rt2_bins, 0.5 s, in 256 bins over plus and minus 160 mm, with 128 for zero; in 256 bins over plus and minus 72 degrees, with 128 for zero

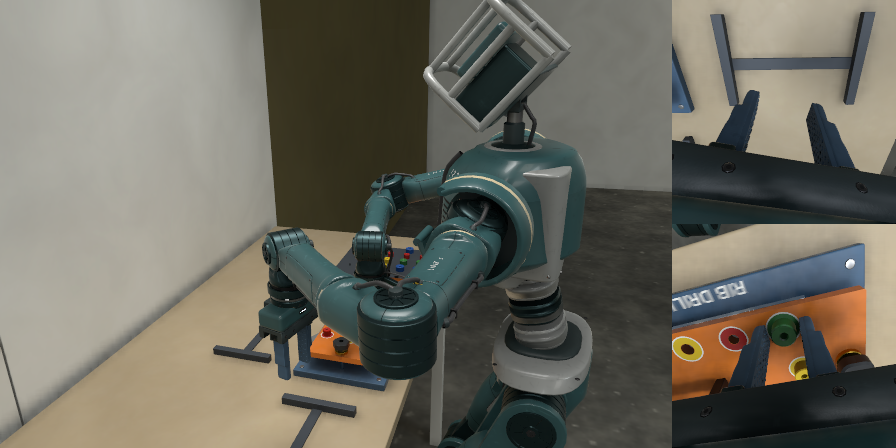R 280 87 70, 0 0 -100, -11 99 0, 30. L 304 366 166, 0 -1 -100, 12 99 0, 47. Base. Camera -129 1049 699, 42 -84 -34, -90 -44 -4

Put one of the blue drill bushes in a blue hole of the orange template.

0 128 128 142 128 128 128 178 128 128 128 128 128 128 147 128 128 128
